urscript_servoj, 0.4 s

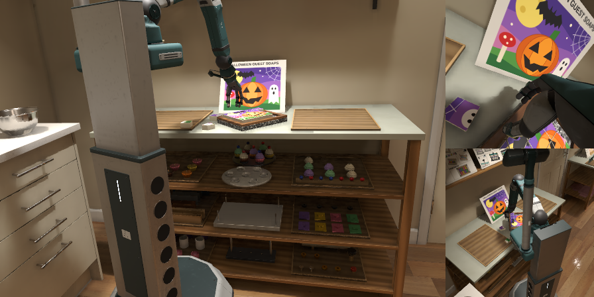R joints 1 61 103 -13 5, 594 9 77, -14 6 -99, 98 -9 -15, 55, tips 15 12 124, 21 82 126, 4 82 125. Torso joints 876. Base. Camera -832 -954 402, 77 56 -31, 57 -82 -6
servoj([0.0175, 1.0717, 1.7891, -0.2185, 0.0931])
rq_move(108)
set_thumb([0.015, 0.012, 0.124])
set_index([0.021, 0.082, 0.126])
set_middle([0.004, 0.082, 0.125])
set_torso([0.876])
set_base([0.000, 0.000, 0.0000])

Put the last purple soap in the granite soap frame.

servoj([-0.0724, 1.0853, 1.8750, -0.3219, 0.0209])
rq_move(106)
set_thumb([0.015, 0.011, 0.124])
set_base([0.000, 0.000, -0.0002])
